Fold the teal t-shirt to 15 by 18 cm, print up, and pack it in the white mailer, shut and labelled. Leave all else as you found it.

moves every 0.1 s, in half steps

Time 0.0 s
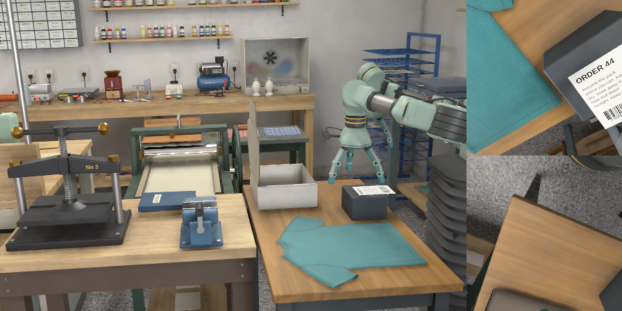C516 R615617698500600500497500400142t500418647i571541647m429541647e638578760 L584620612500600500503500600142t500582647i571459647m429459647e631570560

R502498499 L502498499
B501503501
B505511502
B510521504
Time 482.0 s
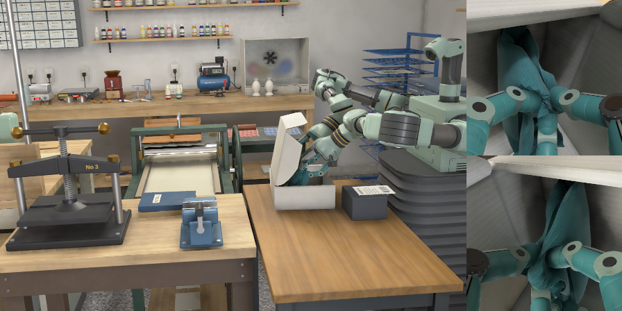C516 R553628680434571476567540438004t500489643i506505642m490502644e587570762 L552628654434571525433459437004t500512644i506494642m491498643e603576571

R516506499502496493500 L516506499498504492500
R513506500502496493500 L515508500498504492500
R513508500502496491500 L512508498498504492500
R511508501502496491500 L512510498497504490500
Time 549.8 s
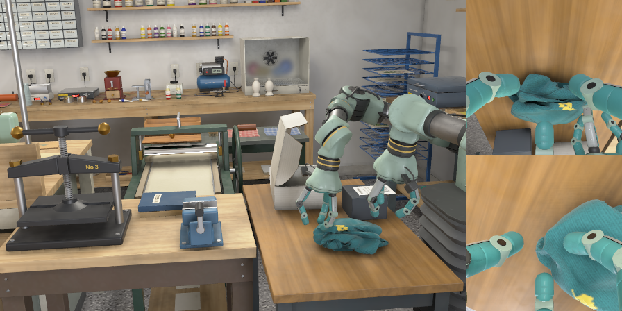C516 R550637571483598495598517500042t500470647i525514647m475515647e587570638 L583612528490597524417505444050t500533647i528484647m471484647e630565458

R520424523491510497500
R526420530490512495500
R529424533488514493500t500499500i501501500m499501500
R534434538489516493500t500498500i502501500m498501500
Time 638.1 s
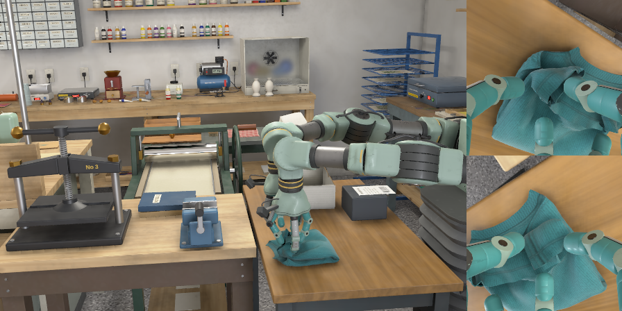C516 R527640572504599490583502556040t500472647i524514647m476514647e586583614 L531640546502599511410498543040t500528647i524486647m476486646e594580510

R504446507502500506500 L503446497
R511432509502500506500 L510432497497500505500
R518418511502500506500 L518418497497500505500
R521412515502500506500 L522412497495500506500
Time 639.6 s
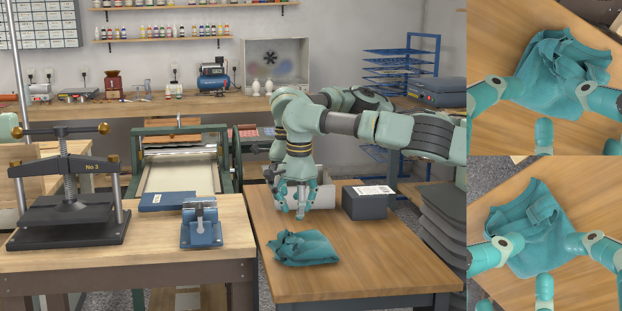C516 R530619575499600492582506556040t500472647i524514647m476514647e589568620 L534619546498600508410495543040t500528647i524486647m476486646e598566509

hold
hold
hold
R515496508501502502500t500505500i497498500m504498500 L507498502499498502500t500503500i503499500m497499500
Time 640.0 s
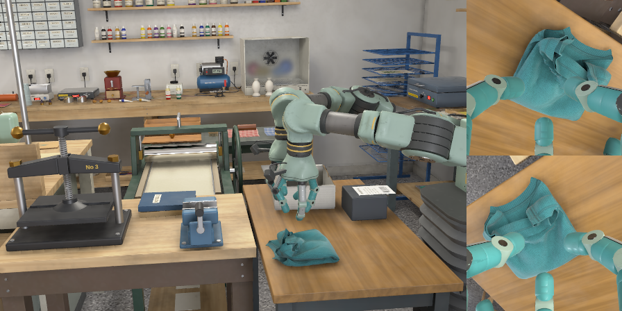C516 R530619575499600492582506556040t500472647i524514647m476514647e589568620 L534619546498600508410495543040t500528647i524486647m476486646e598566508

R525492513499506502500i491495500m505497500 L511498503499494502500
R543486525496510507500t500506500i496497500 L516496504499490504500
R558480535493514511500t500505500i496497500m505497500 L521496506499486504500t500503500i503498500m497498500
R572476543489518514500t500501499i498499499m502499499 L519498509500480506500t500505500i504497500m496497500
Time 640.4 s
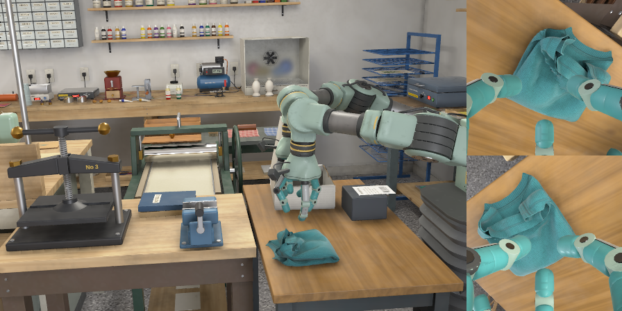C516 R535618578495599490585509552027t500479647i519511647m481511647e589563633 L536619546496600507408493538047t500532647i527484647m473485646e599565505

R580474549488522516500t500507497i489494496m510494496 L516502512500476506500
R578476552488522516500t500502500i498499500m502498500 L512506513499470511500
R574480553488524516500t500506498i493496497m507495497 L510512518500464513500
R567486555487524512500t500500502i501500502m499500502 L510514520500460515500
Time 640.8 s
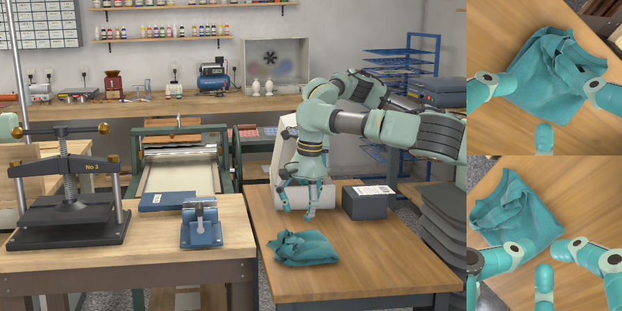C516 R547614586483597485589521540015t500483645i513507645m487507645e594558655 L537620548489599505403488523055t500536647i530482647m470482646e601564502

R561488557483524512500t500502501i499499501m502499501 L511518522500456515500
R561490563480524510500t500502501i499500502m501500502 L511520522500456515500
R560492567478524511500t500504501i497498501m503498501 L509522522500458513500
R560492574478526511500t500504500i496498500m504498500 L508520520500464513500
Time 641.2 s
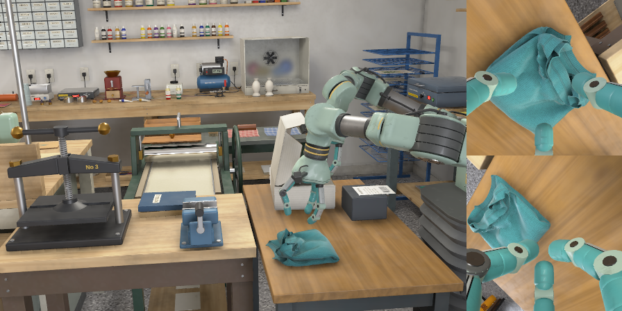C516 R557612597474594477592532523010t500486647i511506647m489506647e602560675 L538624552480598501402480497055t500536647i531482647m470482646e601565501

R557494577479528513500t500505500i495497500m505497500 L508520519499470511500
R551492579477530513500t500506500i495497500m505497500 L507522517500480513500
R547494578477530513500t500505500i495497500m505497500 L507522515498490515500
R538496576475530514500t500504499i497498499m503498499 L506524513499496517500
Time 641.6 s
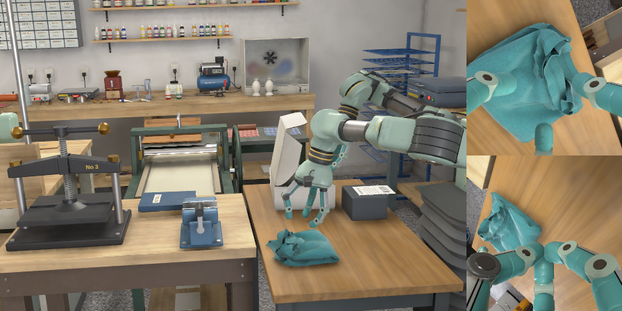C516 R565611611462587470591541502000t500492647i507504648m493504648e613566694 L539628555472596497405472484055t500536647i531482647m470482646e600566502

R528498577475530514500t500505497i493496496m507496496e577544583 L508526512499500517500
R517498578473528514500i493496496e583550580 L508528512501500516500
R509500579471528515500t500505498e585558575 L506528513500500515500
R503500580469528516500e586572570 L505526511500500513500
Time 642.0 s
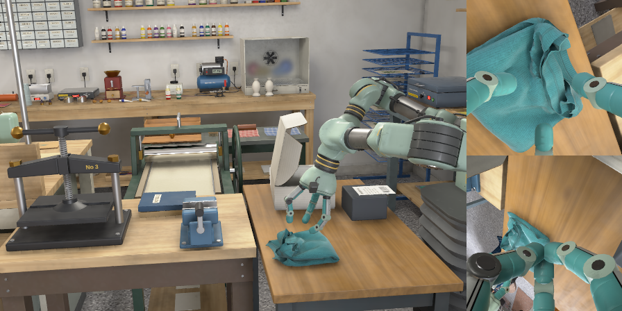C516 R568611624449578464586547479000t500492647i506503647m494503647e627574709 L539633558463593496409463483055t500536647i531482647m470482646e599568501

R498502582469528516500 L505524511499502511500
R494500583469528516500 L506522507
R490500578470528517500 L506518505499500504500
R488500571470528517500 L502516501
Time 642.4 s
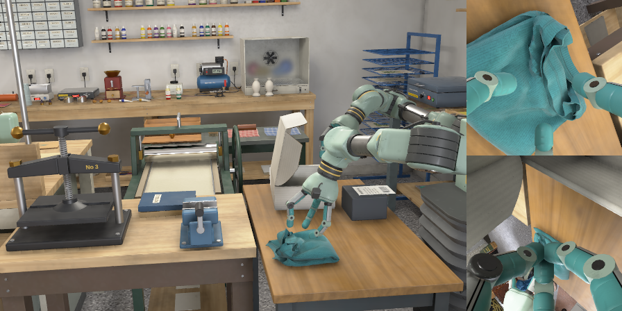C516 R566611639436566460576548457000t500492647i506504647m494503647e643587719 L540637559459591496410459484055t500536647i531482647m470482646e598570501

R485500561472526517500 L501514502
R478500551474526516500 L498512501
R469500543479526519500 L498510499
R457498538481526520500 L496508499
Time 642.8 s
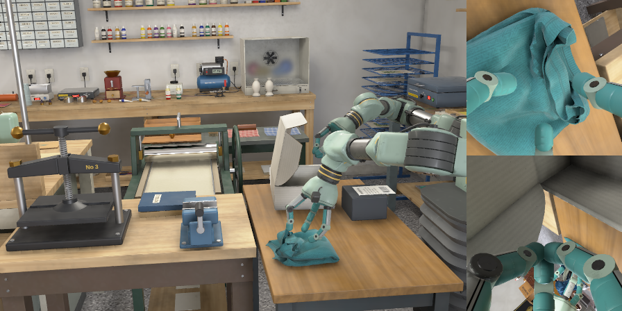C516 R562611649424552461563546438000t500492647i506504647m494503647e653594723 L539640560458591496411458484055t500536647i531482647m470482646e598572502

R450496534481526520500 L496508499
R445496531481526520500 L496508501
R448496528482522518500i494497497 L498506501
R458496519488518514500 L498504501
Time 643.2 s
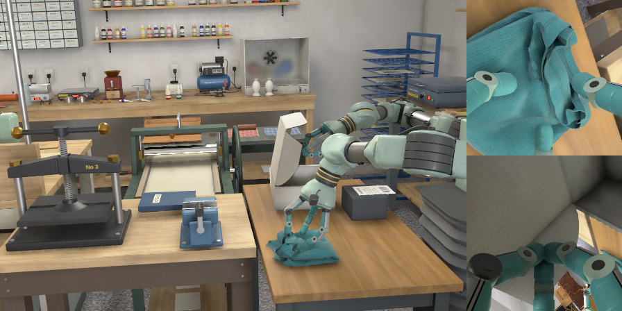C516 R552611655413539468548545424000t500493647i506504647m494503647e652595723 L538642560459591496410458484055t500536647i531482647m470482646e597573503

R471496513493512511500
R485496505t500504498
hold
hold
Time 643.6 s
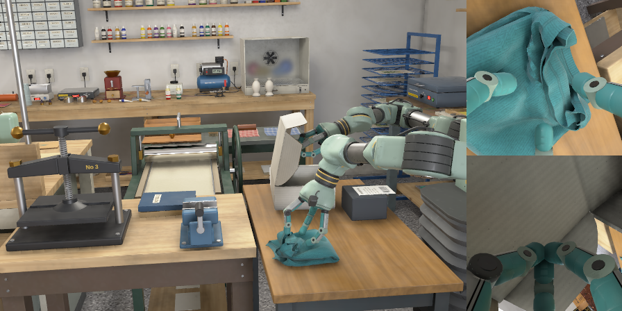C516 R548611656410534472542544420000t500492647i506504647m494504647e651596722 L538642560458591496411458484055t500536647i531482647m470482646e597574503

Rm506497497
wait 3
R501496498 L501498498
R499494496m505496497 L501498496
hold
hold
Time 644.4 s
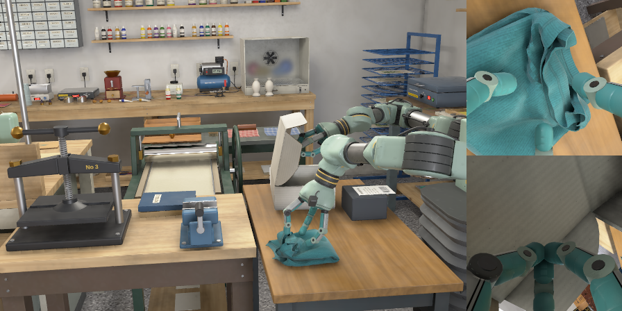C516 R547610656410534472542544420000t500492647i506504647m493503647e650596722 L538642560458591496411458484055t500536647i531482647m470482646e597574503

R501496498498502501500i495497497
hold
hold
L501502498502500501500
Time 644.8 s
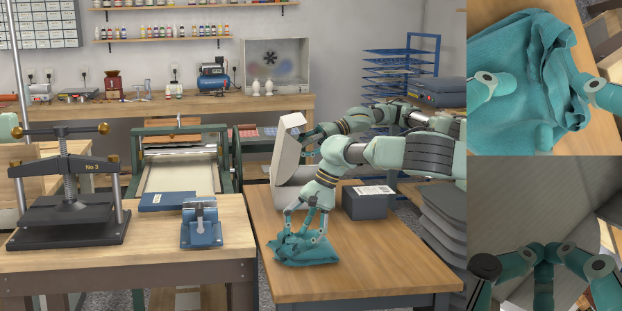C516 R547610656410533472541543420000t500492647i506504647m493503647e650596722 L538642560458591496411458484055t500536647i531482647m470482646e597574503

L499508498
Rm505497497 L497514497
L495516497
L491512497
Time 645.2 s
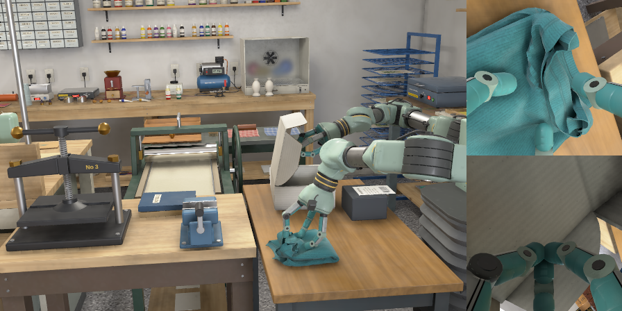C516 R547610656410533472541543420000t500492647i506504647m493504647e650596722 L537645560458591496411458484055t500536647i531482647m470482646e597576502

L488506495
L484502494
L482500495
L480498496
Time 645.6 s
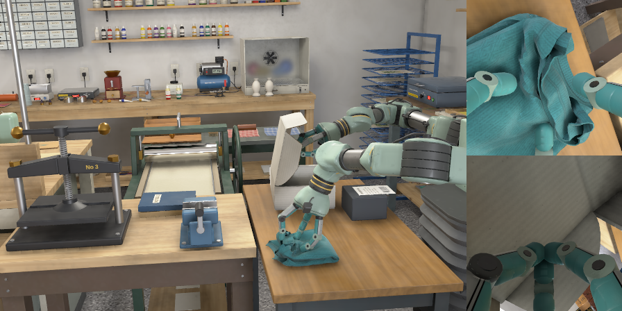C516 R547610656410533472541543420000t500492647i506504647m493504647e650596722 L533646559458591496411458484055t500536647i531482647m470482646e596577503

L478494496
L477494494
L477492494
L475494493
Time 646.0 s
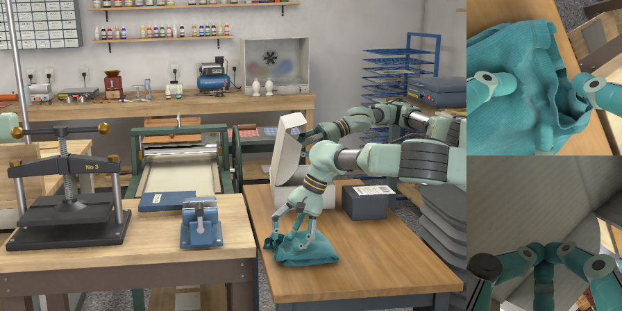C516 R547610656410533472541543420000t500492647i506504647m493504647e650596722 L529645559458591496411458484055t500536647i531482647m470482646e595578504

Rt500503498 L475494495
L475496495
L477496494501502502500
Rt500504498 L477496494
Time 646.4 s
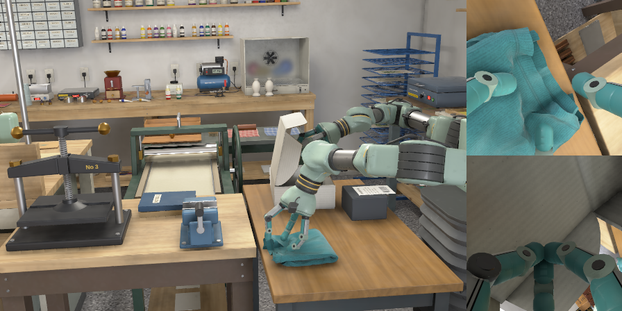C516 R547610656410533472541543420000t500492647i506503647m493503647e650596722 L525645558458591497411458484055t500536647i531482647m470482646e595579506

L477496492
L475496493
L475498493
Rm505497497 L475500495
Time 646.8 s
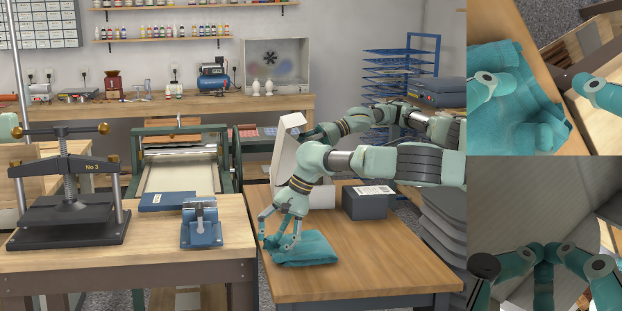C516 R547610656410533472541543420000t500492647i506503647m493503647e650596722 L520645557458591497411458484055t500536647i531482647m470482646e594580508

L475500495
L475500495
L479498494
L488498495
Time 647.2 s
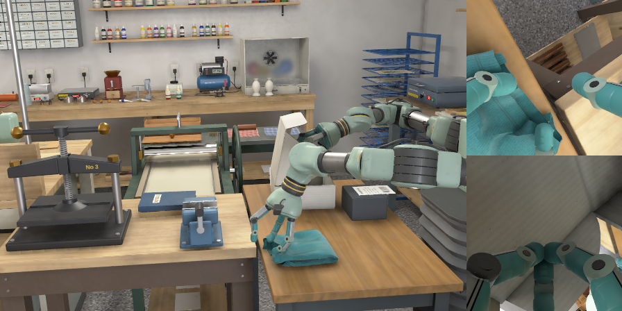C516 R547610656410533472541543420000t500492647i506503647m493503647e650596722 L515645556458591497411458484055t500536647i531482647m470482646e593582511

hold
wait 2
L504486499t500495500i496503500m504502500
L506474498
L508454500t500495500i496503500m504502500
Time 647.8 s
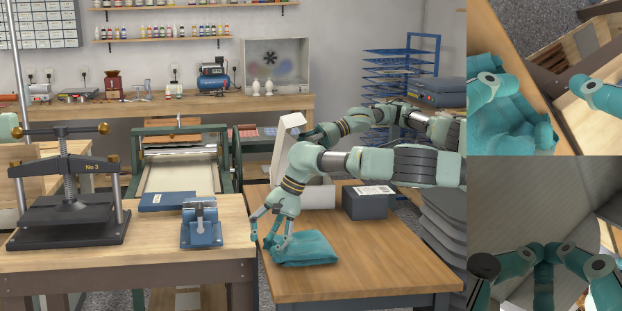C516 R547610656410533472541543420000t500492647i506503647m493503647e650596722 L515644556458590497411458484049t500532647i528484647m472483646e593582511

L512442498t500496500i496502500m504503500
L515436500499498498500t500493498i492505497m507505498
L517438501t500497500i497502500m502501500
L523446506501498498500t500496500i497502500m503502500
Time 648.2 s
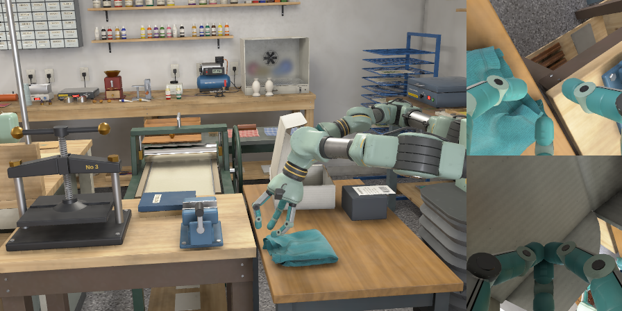C516 R547610656410533472541543420000t500492647i506503647m493503647e650596722 L517634556458591496411458484035t500526646i522488645m478487645e595576511

L528452510506498498500t500497501i498501501m502501501
L539458518510498497500t500496500i497502500
L547458525513496496500t500495500i496502500m503502500
L558460533515494493500t500495500i496502500m504502500
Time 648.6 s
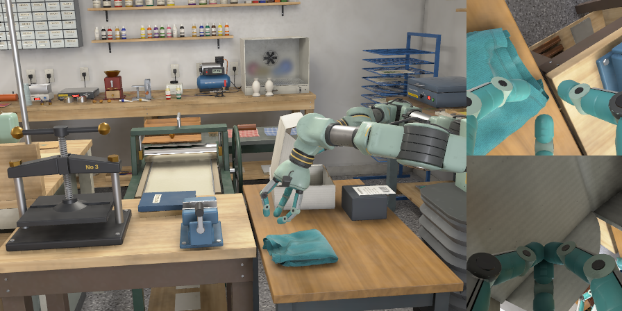C516 R547610656410533472541543420000t500492647i506503647m493503647e650596722 L522627560459591500410460481029t500521646i519489646m480488646e596570509

L565460541519492492500t500495500i496502500m504502500
L573462549520492492500t500495500i496502500m504502500
L577466554522492491500t500495500i496502500m504502500
L578470556522492491500t500495500i496502500m504502500
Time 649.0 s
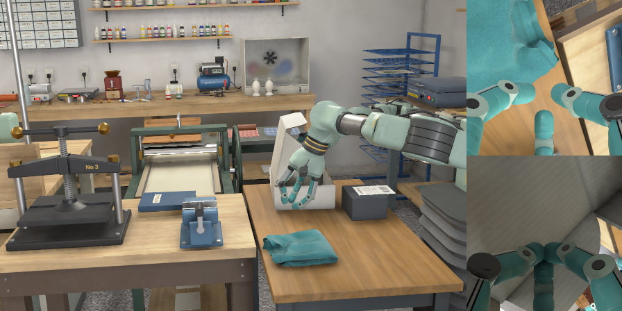C516 R547610656410533472541543420000t500492647i506503647m493503647e650596722 L534620568463592509410467472017t500515647i515491646m484491646e598567506

L577476560524492491500t500495500i496502500m504502500
L574482563524492491500t500495500i496502500m504503500
L570486567524492489500t500495500i496503500m504503500
L567494570522492489500t500495500i496503500m504503500e493506519
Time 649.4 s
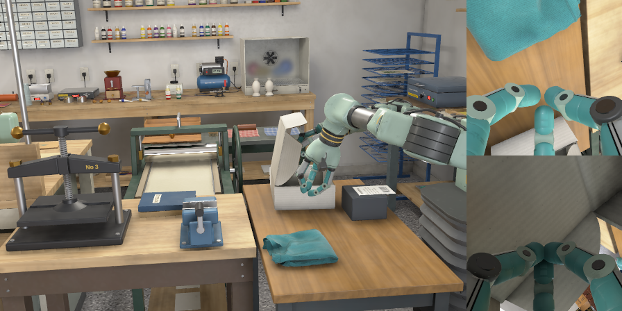C516 R547610656410533472541543420000t500492647i506503647m493503647e650596722 L546617580467592520410476464006t500508647i510494647m489494647e599566506

L565498578521494487500t500496500i496503500m504502500
L566502589521494487500t500497500i495503500m505502500
L568506601523494487500m505503500
L568508609525492486500t500497499i497502499m502502499
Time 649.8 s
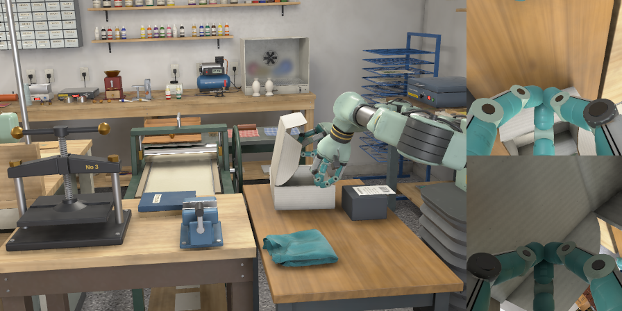C516 R547610656410533472541543420000t500492647i506503647m493503647e650596722 L557618596472591530410487458000t500506648i507496648m492495648e597568511

L568512613525492486500t500494497i493504496m506504496
L563512613525494486500
L558514610523494487500
L547512601519494488500
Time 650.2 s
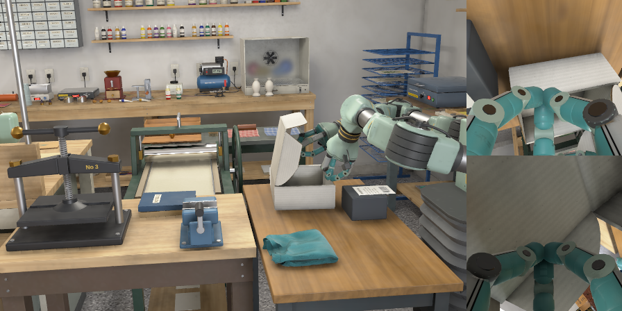C516 R547610656410533472541543420000t500492647i506503647m493503647e650596722 L568620616478588542412501453000t500506647i507496648m493496647e594574522

L536514591517496488500
L526514580514498490500
L518516574512502492500
L515518569510504491500t500495497m505503497
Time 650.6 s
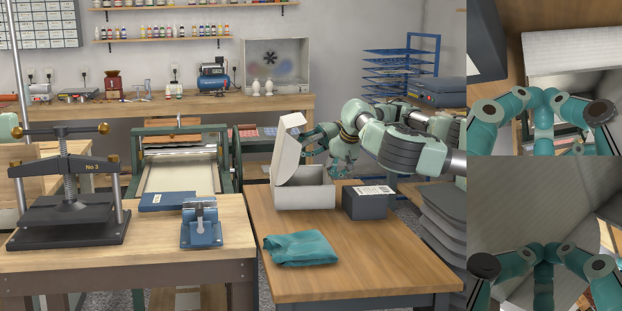C516 R547610656410533472541543420000t500492647i506503647m493503647e650596722 L573623631483585549413511452000t500506647i507496648m493496647e593580533

L513520565510504491500
L513522563510504491500i495503496
L511520557508504493500
L509520552507504494500t500496498i495503497
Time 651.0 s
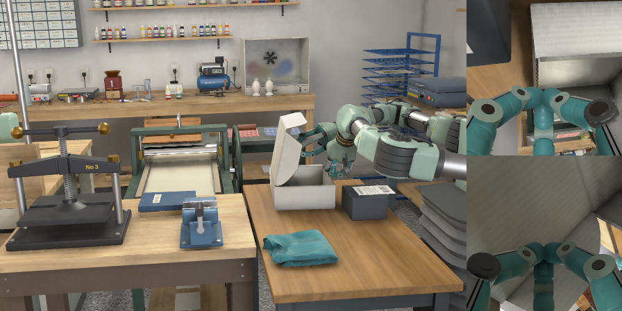C516 R547610656410533472541543420000t500492647i506503647m493503647e650596722 L574627643489583554413518455000t500506647i507495647m493495647e593586542

L507516544505502496500
L507514531505502496500
L504508522
Ri496497497
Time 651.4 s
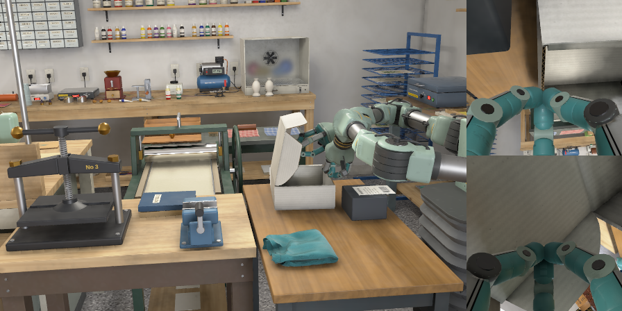C516 R547610656410533472541543420000t500492647i506503647m493503647e650595722 L575630650492582557413521457000t500506647i507495647m493495647e594589547

Lm504503497
Li495503497
Rm504497497
Lm505502498
Lt500497498
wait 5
L503500497
L501504498i495502498
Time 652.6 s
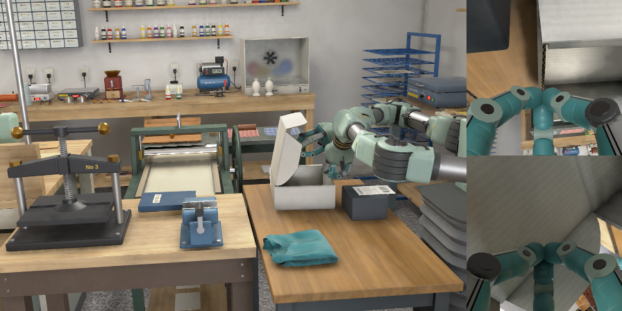C516 R547610656410533472541543420000t500492647i507503647m493503647e650595722 L575630650492582557412521457000t500506647i507495647m493495647e594589548

L501508498
L502508499i495502497
hold
L504502499
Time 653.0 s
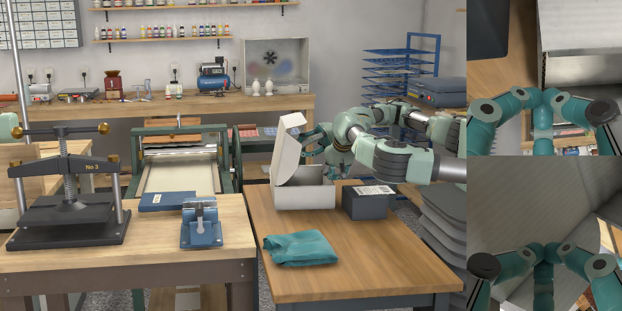C516 R547610656410533472541543420000t500492647i507503647m493503647e650596722 L575632651492582557412521457000t500506647i507495647m493495647e594591548

L503502497t500497498
hold
L501502498
hold
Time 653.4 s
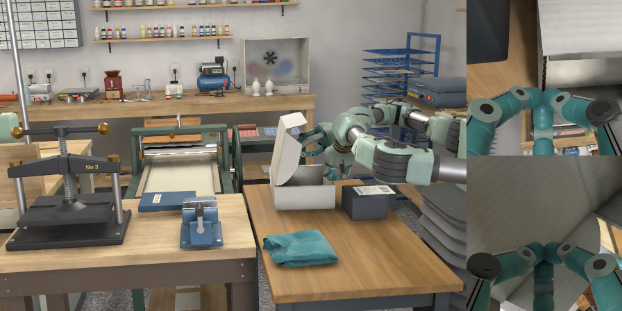C516 R547610656410533472541543420000t500492647i507503647m493503647e650595722 L575633650492582557412521457000t500506646i507495647m493495647e593591548

L504502499
L504502499
hold
L503502497
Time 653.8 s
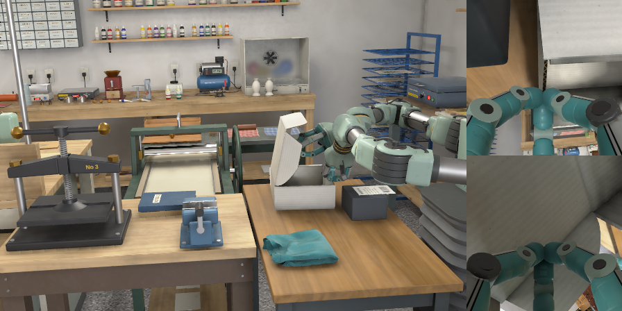C516 R547610656410533472541543420000t500492647i507503647m493503647e650595722 L575634651492582557412521457000t500506646i507495647m493495647e593592548

hold
L503502497
Ri496498497 L501502498
Lt500491495i488507493m512507492
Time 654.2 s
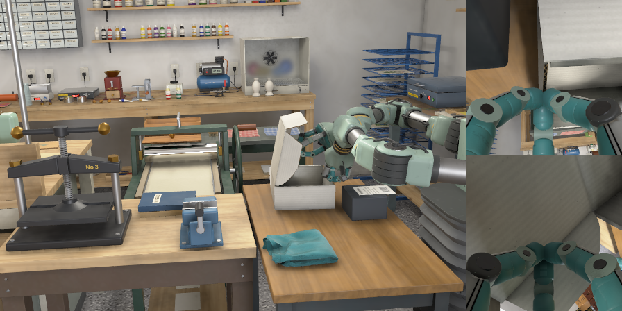C516 R547610656410533472541543420000t500492647i507504646m493503647e650595722 L575634650492582557412521457000t500505646i505496646m493495647e593592548

L501502498t500484491i480512486m521512485
Lt500478485i473516477m528517476
Lt500475484i471517474m530518474
Ri495497498 L502498499
Li471518474
L504498499t500477484
Li471520474
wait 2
R495494497
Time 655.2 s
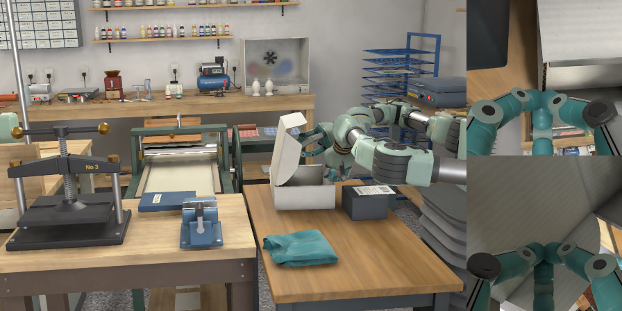C516 R547610656410533472541543420000t500492647i506504647m493503647e650596722 L575634650492582557412521457000t500503646i505495646m494495646e593592548

R487494498
R474490497
R464490498
R460488498
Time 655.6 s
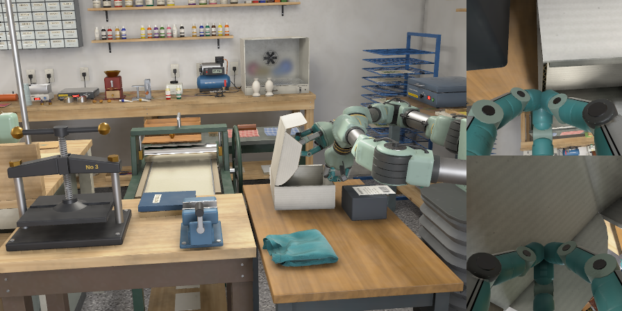C516 R543610656410533472541543420000t500492647i506504647m493503647e647595721 L575634650492582557412521457000t500503646i505495646m494495646e593592548

R458488498
R461488497
R466488498
R470490499
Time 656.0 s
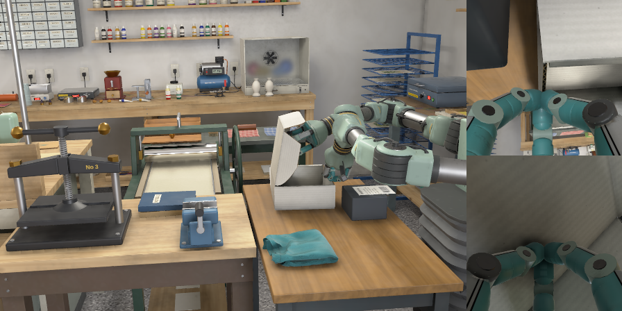C516 R536608656410534472541543420000t500492647i506504647m493503647e641594719 L575634650492582557412521457000t500503646i505495646m494495646e593592548

R470490499
R468492499t500503498
R465494500
R464496498
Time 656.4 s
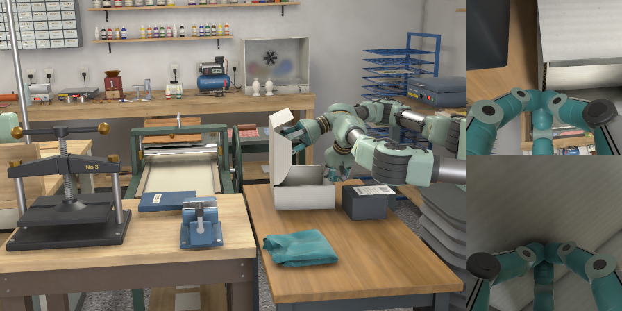C516 R530607656410534472541543420000t500493646i506504647m493503647e637593717 L575634650492582557412521457000t500503646i505495646m494495646e593592548

R462498499
R462500499e471492486
R462502499
R464504498
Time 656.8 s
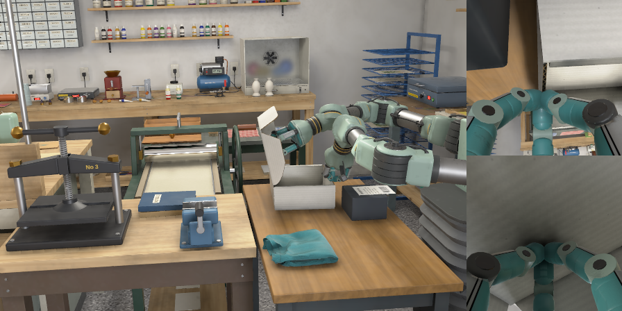C516 R523608656410533472541543420000t500492646i506504647m493503647e632592715 L575634650492582557412521457000t500503646i505495646m494495646e593592548

R466506498
R466510500
R468512499
R470512499t500511494i485491490m515491490
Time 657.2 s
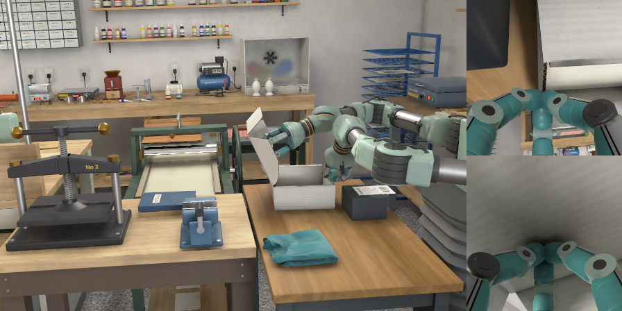C516 R517610656410533472541543420000t500493646i506504647m493503647e628592713 L575634650492582557412521457000t500503646i505495646m494495646e593592548

R472512498t500520487i475485479m526485479
R475514499t500525484i470483473m530483473
R477514499t500524484m530483473
R480512498i471483474 Lt500476483
